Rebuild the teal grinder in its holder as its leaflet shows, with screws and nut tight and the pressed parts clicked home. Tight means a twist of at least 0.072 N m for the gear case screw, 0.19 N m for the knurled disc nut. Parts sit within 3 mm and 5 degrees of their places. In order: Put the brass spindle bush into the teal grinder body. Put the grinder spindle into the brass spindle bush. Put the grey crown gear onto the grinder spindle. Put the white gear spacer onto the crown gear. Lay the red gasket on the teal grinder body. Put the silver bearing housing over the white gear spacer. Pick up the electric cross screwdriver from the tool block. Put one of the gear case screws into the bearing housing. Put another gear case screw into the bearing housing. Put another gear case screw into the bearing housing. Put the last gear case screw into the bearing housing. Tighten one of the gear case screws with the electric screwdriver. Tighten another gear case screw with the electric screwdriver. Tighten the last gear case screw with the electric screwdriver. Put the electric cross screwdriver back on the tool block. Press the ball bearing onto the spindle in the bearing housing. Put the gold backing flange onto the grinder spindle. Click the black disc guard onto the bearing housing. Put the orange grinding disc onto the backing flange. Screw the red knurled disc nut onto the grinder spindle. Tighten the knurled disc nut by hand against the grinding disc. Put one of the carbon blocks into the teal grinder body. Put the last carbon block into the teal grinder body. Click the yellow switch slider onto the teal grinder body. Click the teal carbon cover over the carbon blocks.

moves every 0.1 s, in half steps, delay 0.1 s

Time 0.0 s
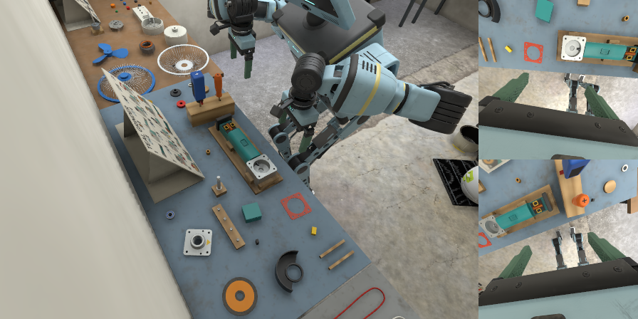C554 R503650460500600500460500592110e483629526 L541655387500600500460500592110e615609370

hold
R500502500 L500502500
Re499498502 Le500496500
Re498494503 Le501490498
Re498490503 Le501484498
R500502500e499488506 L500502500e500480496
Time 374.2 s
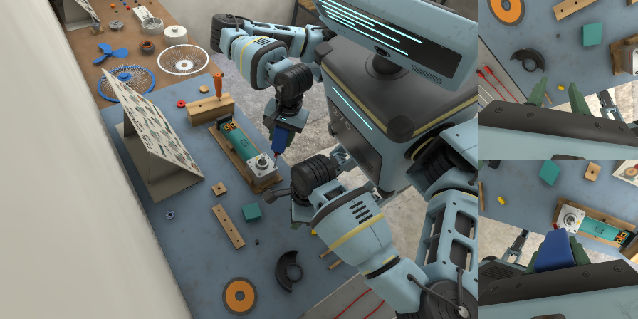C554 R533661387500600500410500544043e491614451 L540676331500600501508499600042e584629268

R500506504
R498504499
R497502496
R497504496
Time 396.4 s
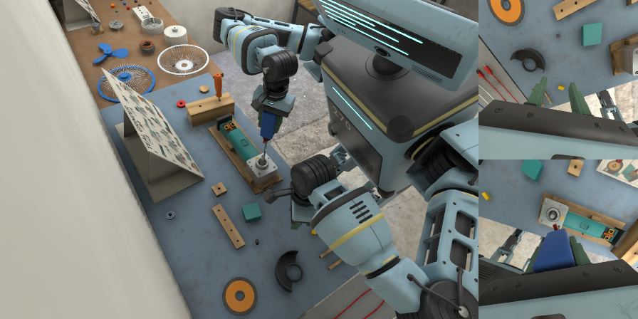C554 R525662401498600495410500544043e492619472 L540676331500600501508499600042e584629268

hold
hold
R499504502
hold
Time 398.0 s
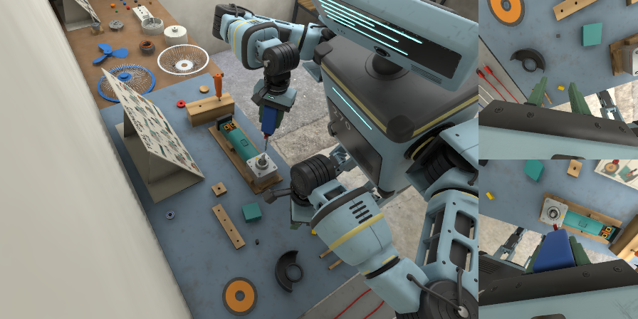C554 R526657401498600495410501544043e492616471 L540676331500600501508499600042e584628268

R499494497
R501490494
R503482490
R504474484
R507470476
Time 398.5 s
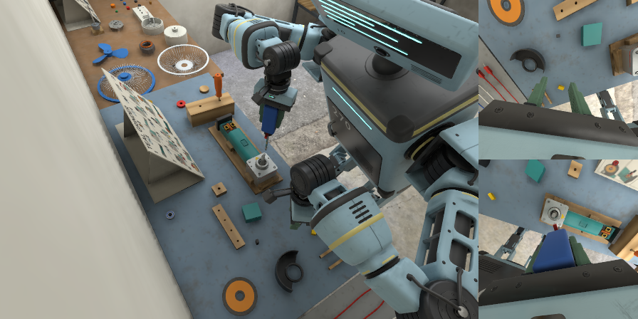C554 R526656400498600495410501544043e492615470 L540676331500600501508499600042e584629268

R509468471499500502500
R506472464
R500480459
R493490455
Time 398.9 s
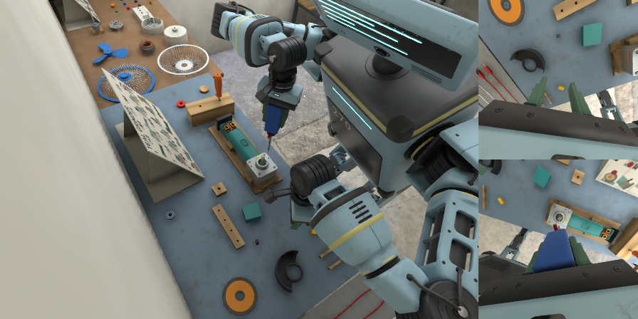C554 R527649394498600495410500544043e492611463 L540676331500600501508500600042e584628268

R489500455
R484510459
R480518466
R481524473
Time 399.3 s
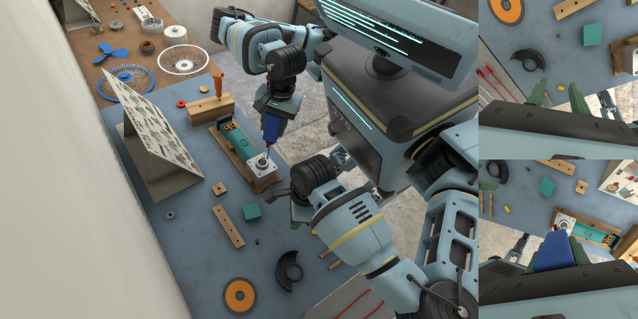C554 R525649385498600495410500544043e492611454 L540676331500600501508499600042e584629268

R481528480
R485528487
R488526493
R495520497
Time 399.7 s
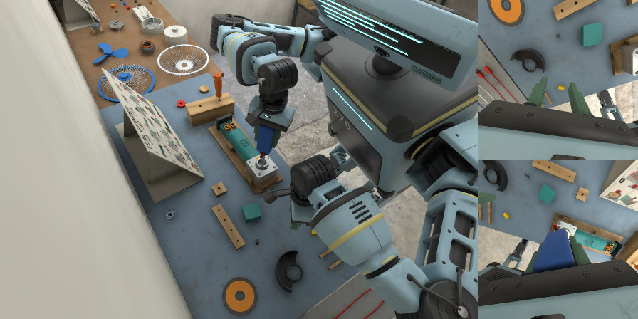C554 R521655380498600495410500544043e491615452 L540676331500600501508499600042e584629268

R499514497
R501508498
R500504500
hold
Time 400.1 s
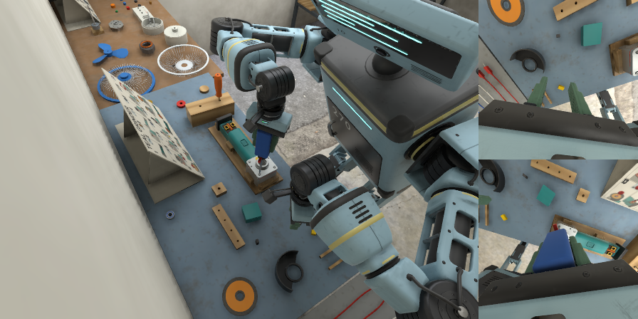C554 R520659379498600495410500544043e491617452 L540676331500600501508499600042e584629268

hold
hold
R502500501
R501504503
R501508503
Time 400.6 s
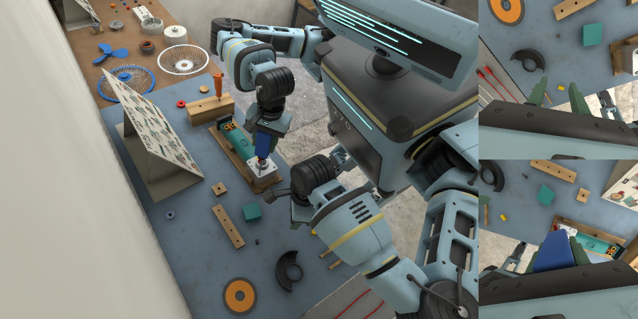C554 R520660379498600495410500544043e491617452 L540676331500600501508499600042e584629268

R502508501
R500508500
R500506500
R500508500
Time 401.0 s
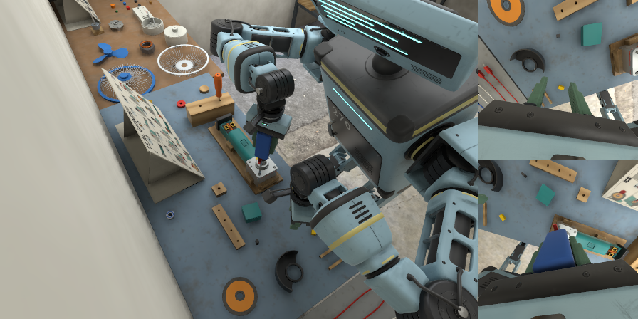C554 R520661380498600495410500544043e491618452 L540676331500600501508499600042e584628268

hold
hold
hold
hold
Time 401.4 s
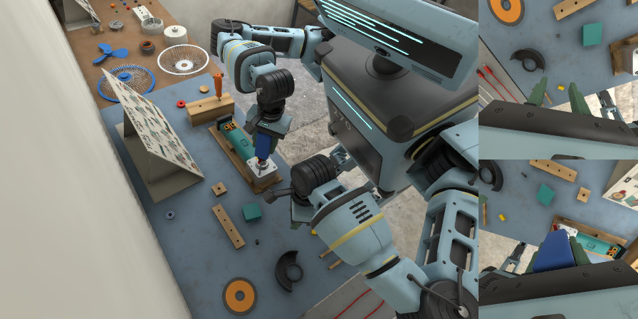C554 R520661380498600495410500544043e491618452 L540676331500600501508499600042e584629268

R500506500
hold
hold
hold
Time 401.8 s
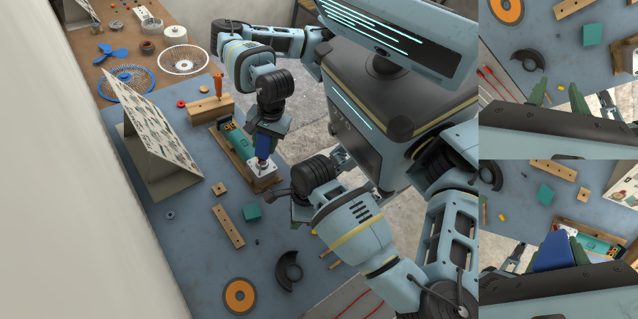C554 R520661380498600495410500544043e491618452 L540676331500600501508499600042e584629268

R500506500
hold
hold
R500508500
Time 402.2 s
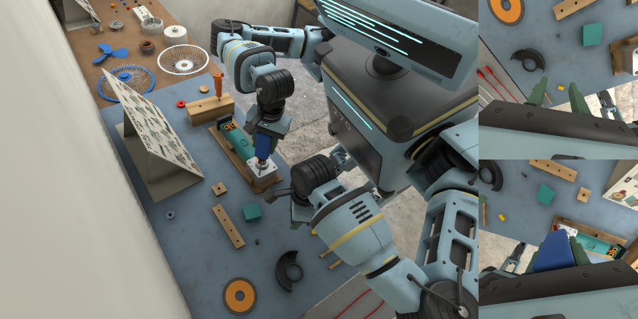C554 R520661380498600495410500544043e491619452 L540676331500600501508499600042e584629268

hold
R500506500
hold
hold
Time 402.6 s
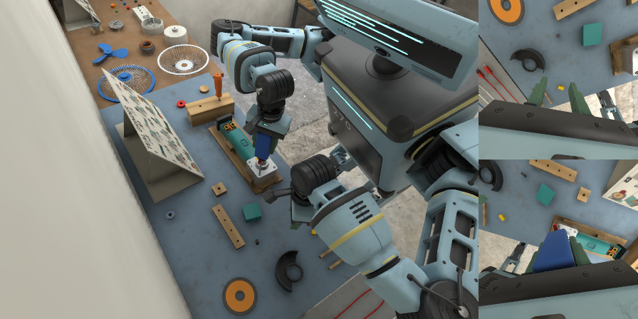C554 R520662380498600495410500544043e491619452 L540676331500600501508499600042e584629268

R500506500
hold
hold
R500508500
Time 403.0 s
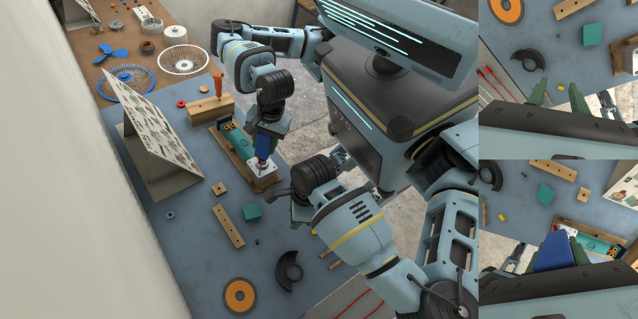C554 R520662380498600495410500544043e491619452 L540676331500600501508499600042e584629268

hold
hold
R500506500
hold
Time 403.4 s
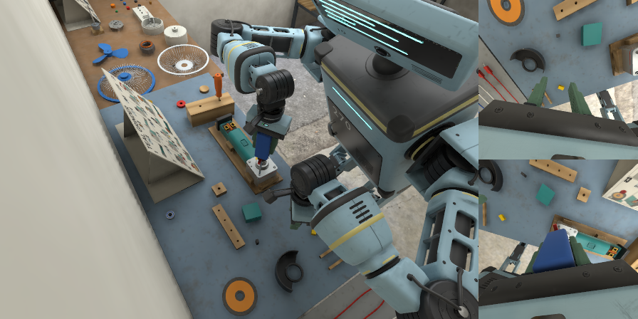C554 R520662380498600495410500544043e491619452 L540676331500600501508499600042e584629268

hold
R500506500
hold
hold
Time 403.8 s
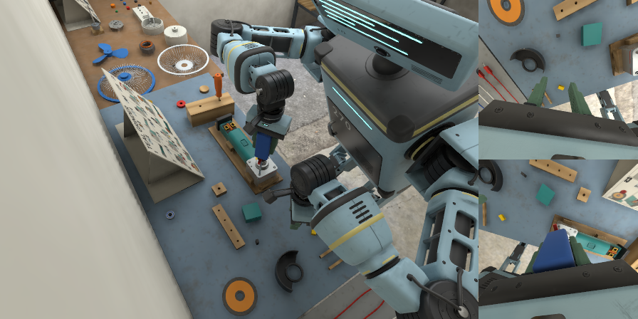C554 R520662380498600495410500544043e491619452 L540676331500600501508499600042e584629268

R500508500
hold
hold
R500506500
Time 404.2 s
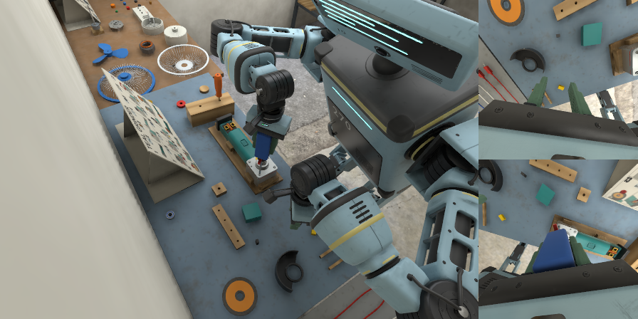C554 R520662380498600495410500544043e491619452 L540676331500600501508499600042e584629268

hold
hold
R500506500
hold
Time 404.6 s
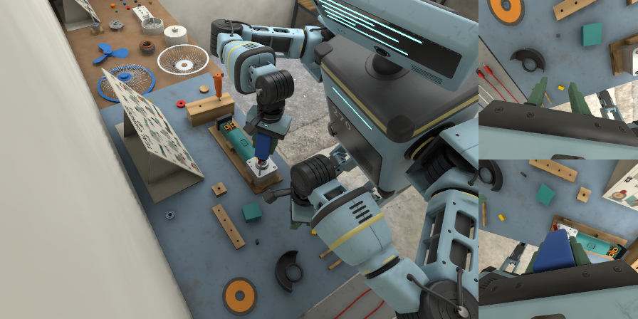C554 R520662380498600495410500544043e491619452 L540676331500600501508499600042e584629268

R500508500
hold
hold
R500506500
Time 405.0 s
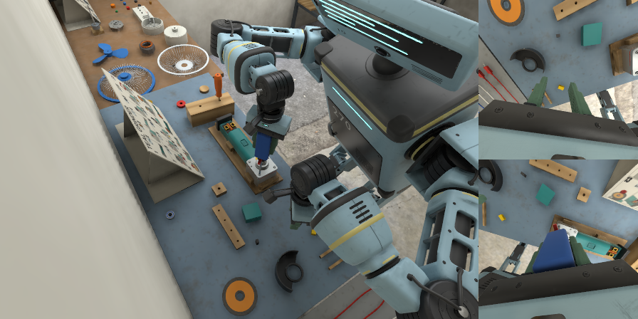C554 R520662380498600495410500544043e491619452 L540676331500600501508499600042e584629268

hold
hold
hold
R500506500
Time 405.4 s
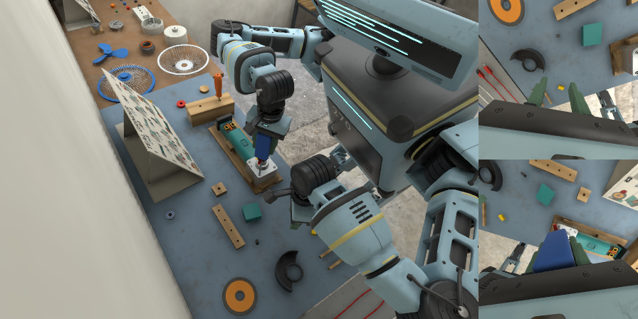C554 R520662380498600495410500544043e491619452 L540676331500600501508499600042e584629268

hold
hold
hold
R500508500
